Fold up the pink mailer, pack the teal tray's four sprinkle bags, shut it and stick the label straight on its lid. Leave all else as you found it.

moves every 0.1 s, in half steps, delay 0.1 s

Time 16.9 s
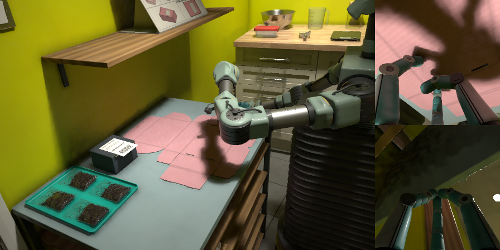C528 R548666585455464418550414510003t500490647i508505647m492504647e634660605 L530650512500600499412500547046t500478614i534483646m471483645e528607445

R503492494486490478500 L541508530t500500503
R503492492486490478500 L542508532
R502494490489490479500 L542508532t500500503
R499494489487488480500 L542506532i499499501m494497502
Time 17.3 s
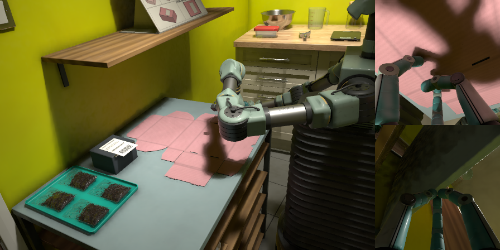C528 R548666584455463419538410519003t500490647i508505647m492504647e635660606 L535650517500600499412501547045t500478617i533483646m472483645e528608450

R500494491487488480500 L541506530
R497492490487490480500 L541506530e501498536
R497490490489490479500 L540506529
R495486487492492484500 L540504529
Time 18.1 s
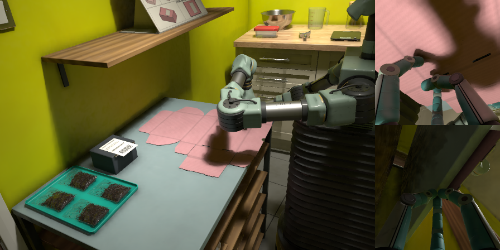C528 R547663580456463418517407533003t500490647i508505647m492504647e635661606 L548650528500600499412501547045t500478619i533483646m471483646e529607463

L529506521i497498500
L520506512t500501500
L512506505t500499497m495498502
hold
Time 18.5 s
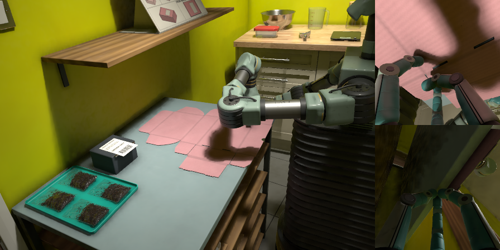C528 R546662580456463418517407533003t500490647i508505647m492504647e635661606 L553650532500600499412501547045t500479618i533482646m471483646e530607469

hold
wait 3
R502500499
hold
R499498498
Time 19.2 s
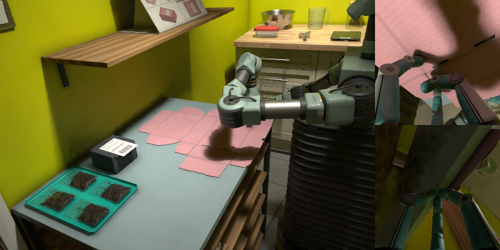C528 R546663580456463418517407533003t500490647i508505647m492504647e635661606 L553650532501600499412501547045t500478616i533482646m472484646e530608469

hold
hold
hold
R515498508505500497500 L504500500
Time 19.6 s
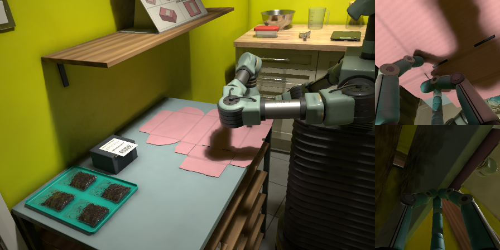C528 R546663580456463418517407533003t500490647i508505647m492504647e634661606 L553650532501600499412501547045t500478616i533482646m472484646e530608469

R528498515511500494500 L504494500
R538498521514500493500 L504486500t500501504
R537498519512500493500 L504478498
R524498512509500495500 L503480496
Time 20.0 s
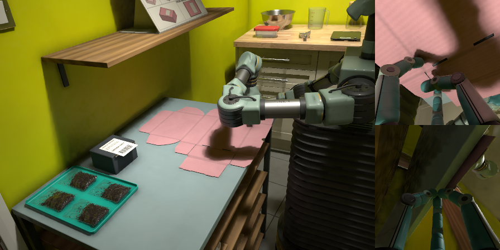C528 R551663583455470416514405527003t500490647i508505647m492504647e642659611 L554648532500600499412501547047t500479619i531481646m467481648e530606469

R514500504
R504498498 L501496497
Lt500500499
Lt500499496
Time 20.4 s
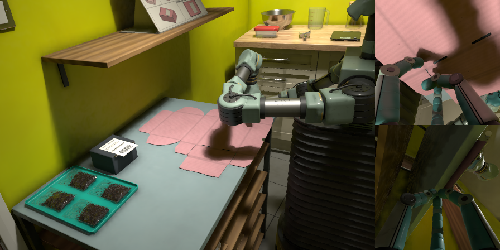C528 R553664584454472415512404525003t500490647i508505647m492504647e643659612 L554647532500600499412501547047t500479619i531481646m467481648e530605469

hold
Lt500500496
hold
L501498497
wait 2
R509488495504500500500t500492500i507504500m493504500 L501492497
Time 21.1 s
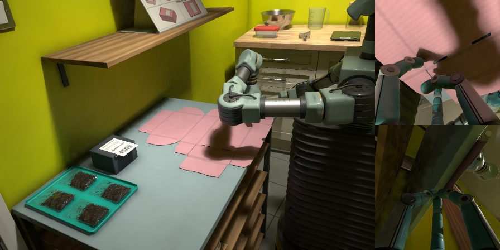C528 R553664584455472415513404525003t500490647i508505647m492504647e643659612 L554647532500600499412501547048t500479614i531481646m467481648e530605469

R516480492510500497500t500484500i515508500m486508500 L501488497t500500501
R524468490514500493500t500477500i521512500m479512500
R528462485518500491500t500476500i522513500m478513500 Lt500500502
R531458486519500490500 L502496499t500500502
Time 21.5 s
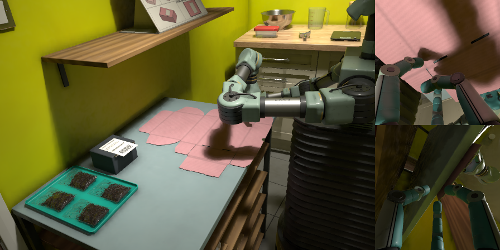C528 R556659583454480414509402518048t500467647i527516647m473515647e650656616 L554645532500600499412501547048t500479615i531481646m467481648e530604469

R531462486519500490500e544474529 Lt500500502
R527468488519500490500 Lt500500502
R522474491519500490500 Lt500500503
R517480484516500492500 Lt500500501
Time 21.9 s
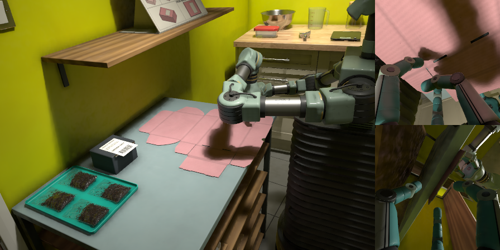C528 R560655581453492412503400507066t500459647i535521647m465520647e657653621 L554645532500600499412501547048t500479618i531481646m467481648e530604469

R511484478511500494500 Lt500500498
R506490472
R501494472
R499498480502500499500
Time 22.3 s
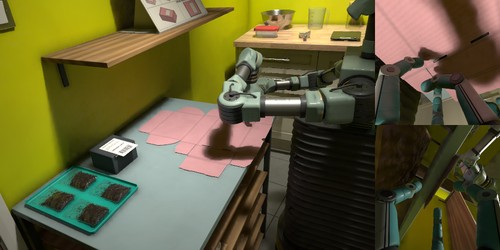C528 R562653577452499412500400501066t500459647i536521647m465520647e660649623 L554645532500600499412501547048t500479617i531481646m467481648e530604469

R499498489 Lt500500501
hold
Lt500500502
Lt500500502
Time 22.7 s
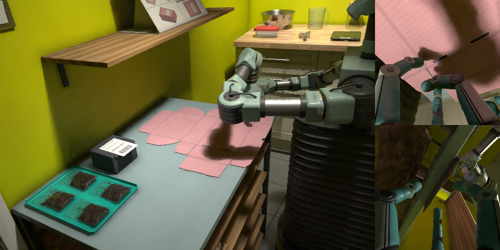C528 R562653576452500412500400500066t500459647i536521647m465520647e660649623 L554645532500600499412501547048t500479618i531481646m467481648e530604469

R500496496 Lt500500501
R497496490 Lt500500498
R494496485 Lt500500497
R491496478
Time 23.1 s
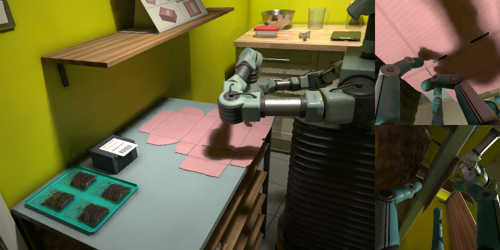C528 R561653575453500412500400500066t500459647i536521647m465520647e660650623 L554645532500600499412501547048t500479617i531481646m467481648e530604469

R488496473
R487496475
R489496479 Lt500500501
L501498497
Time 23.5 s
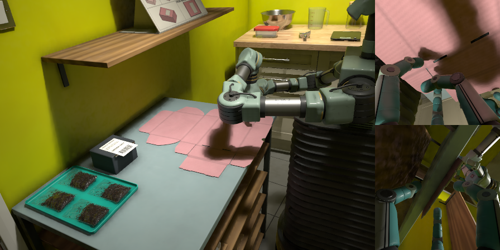C528 R559653571452500412500400500066t500459647i536521647m465520647e658651622 L554645532500600499412501547048t500479616i531481646m467481648e530604469

Lt500500502
Lt500500502
Lt500500502
R501498497
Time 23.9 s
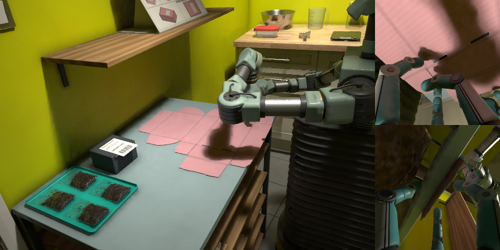C528 R558653570453500412500400500066t500459647i536521647m465520647e657651622 L554645532500600499412501547048t500479619i531481646m467481648e530604469

Rt500505500i496498500m504498500 Lt500500498
Ri496497500 Lt500500497
Rt500505500i496497500m504497500
Rt500506500i495497500m504497500
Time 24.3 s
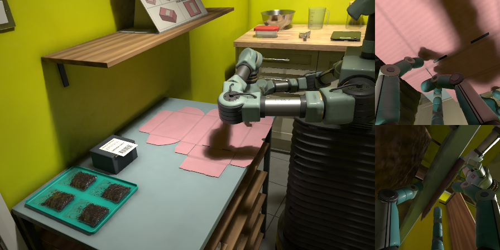C528 R558653570452500412500400500058t500464647i532518647m468519647e657651622 L554645532500600499412501547048t500478617i531481646m467481648e530604469

Rt500506500i495497500m504497500
Rt500506500i495497500m505498500 Lt500500501
Rt500506500i495497500m505498500
Rt500506500i495497500m504498500 Lt500500502
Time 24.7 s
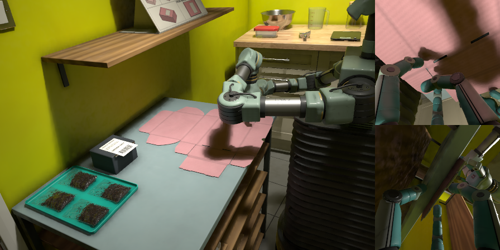C528 R558653570452500412500400500044t500471647i526515647m473516647e657651622 L554645532500600499412501547048t500478617i531481646m467481648e530604469

Rt500506500i495497500m504497500
Rt500506500i495497500m504497500 Lt500501502
Rt500505500i495497500m504497500 Lt500500501
Rt500505500i495497500m505498500 Lt500500498
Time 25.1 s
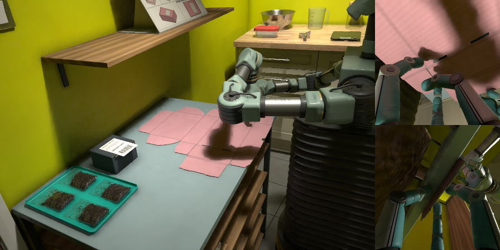C528 R558653570452500412500400500032t500478647i521512647m477513647e657651622 L554645532500600499412501547048t500479619i531481646m467481648e530604469

Rt500505500i495497500m505498500 Lt500499497
Rt500505500i495497500m505498500
Rt500505500i495497500m504497500 Lt500500499
Rt500505500i495497500m504497500
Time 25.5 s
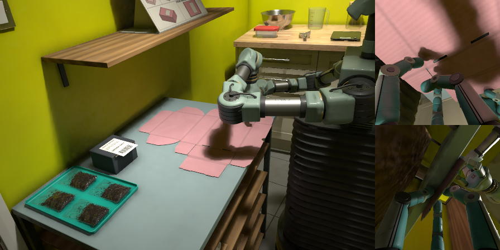C528 R558653570452500412500400500020t500484647i515509647m483510647e657651622 L554645532500600499412501547048t500478616i531481646m467481648e530604469

Rt500505500i495497500m504497500 Lt500500501
Rt500505500i499500499m505497500 Lt500500501
Rt500506500i500500499m505497500 Lt500500502
Rt500506500m505497500 Lt500501502
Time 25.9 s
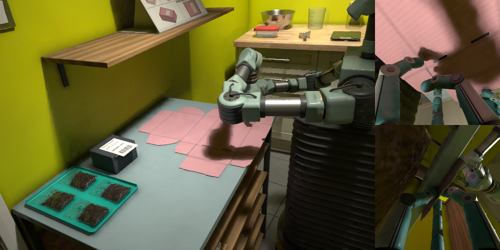C528 R558653570453500412500400500010t500490647i512508647m487508647e657651622 L554645532500600499412501547048t500478617i531481646m467481648e530604469

Rt500500499m506496499 Lt500501502
Rm507495499
Rm507495499 Lt500499498
Rt500506497i495496497m507495495 Lt500499497
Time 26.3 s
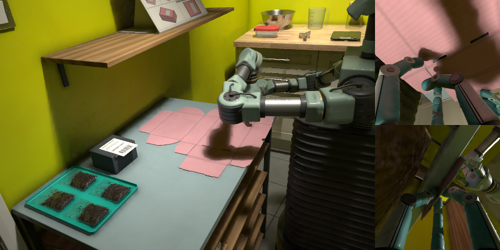C528 R558653570452500412500400500009t500490647i513508647m491507649e657651622 L554645532500600499412501547047t500479619i531481646m467481648e530604469

Rt500515493i485491491m516489488
Rt500521488i477486484m524484480
R504498498t500522487i478486484m523483480
R508496503i481486485 Lt500500501
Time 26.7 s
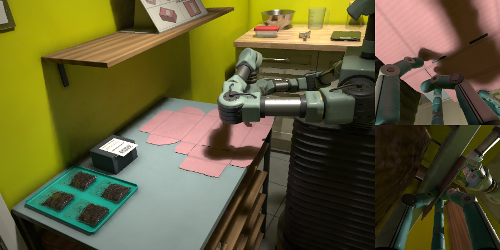C528 R558653570452500412500400500000t500493646i507506644m496506646e657651622 L554645532500600499412501547048t500478616i531481646m467481648e530604469

R515496510t500521487m521482481 Lt500501502
R526496523 Lt500501502
R535498531 Lt500501502
R541498535
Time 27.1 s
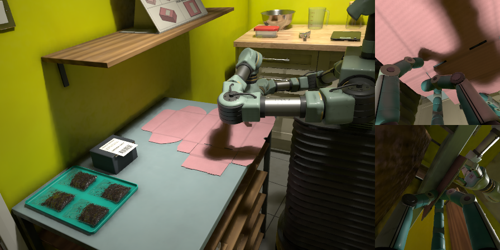C528 R562653574452500412500400500000t500493646i507506644m496506646e661650623 L554645532500600499412501547048t500479619i531481646m467481648e530604469

R542498532
R540496533i482485486 Lt500499497
R539496531
R540496533
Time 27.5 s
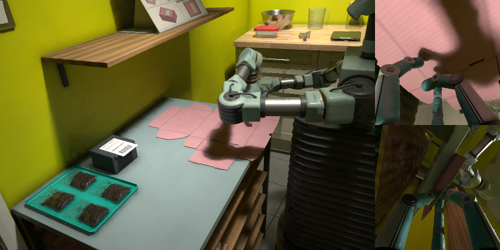C528 R569653579452500412500400500000t500493646i507506644m496506646e666648625 L554645532500600499412501547048t500479618i531481646m467481648e530604469

R540496533t500521486i483485486m520481481 Lt500500499
R542498532
R541498530
R541498530m519481482 Lt500500501
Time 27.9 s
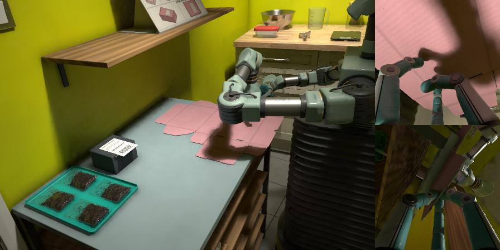C528 R576653586452500412499400500000t500493646i507506644m496506646e673645626 L554645532500600499412501547048t500478616i531481646m467481648e530604469

R539498531 Lt500500502
R539496531500502500500
R539496531 Lt500501502
R542496532
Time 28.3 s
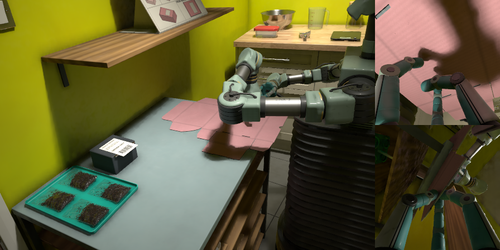C528 R584653593451500413499400500000t500493646i507506644m496506646e680641628 L554645532500600499412501547048t500479618i531481646m467481648e530604469

R541496530t499522485i484485486m518480482 Lt500500501
R535496527 Lt500499497
R525496521
R513496511
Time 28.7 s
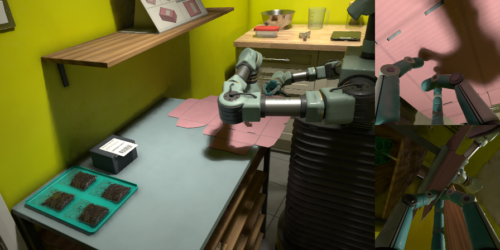C528 R590653597451500413499400500000t500493646i507506644m496506646e684638629 L554645532500600499412501547048t500478618i531481646m467481648e530604469

Rt499523485i485485487m518480483
hold
Lt500500501
hold
L499500498t500501502
Rt499523485i486485488m517480484 L496508500t500501502
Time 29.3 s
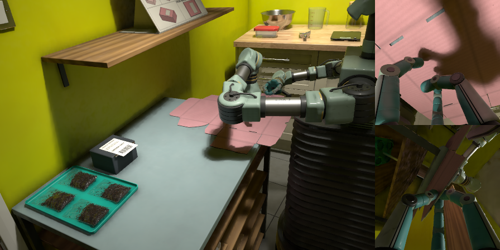C528 R591653599452500413499400500000t500493646i507506644m496506646e685638629 L554645532500600499412501547048t500478617i531481646m467481648e530604469

L492518502t500501502
Rt499523484 L492522502
L496522500t500500501
L499516498t500499497
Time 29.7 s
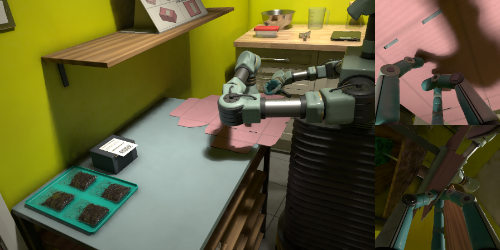C528 R591653599452500413499400500000t500493646i507506644m496506646e685638629 L552649533500600499412501547047t500479619i531481646m467481647e530607469

L501514497
Rt499524484i487485489m516480484
hold
hold
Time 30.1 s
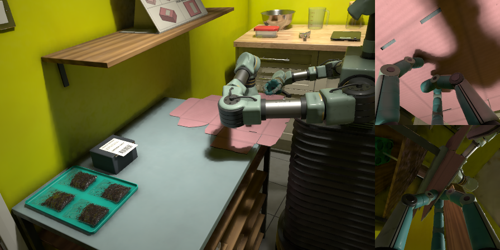C528 R591653599451500413499400500000t500493646i507506644m496506646e685638629 L552649533501600500412501547048t500478616i531481646m467481646e530607469

Lt500500501
Rt499524483
Rt499519488i489490492m514488489 Lt500501502
R502496499t500507497i497496498m504494497 Lt500501502
R503496501t500499500i501500500m499500500 Lt500501502
R504496512t500498500i502501500m498500500
R506498524t500497499i503501499m497501499
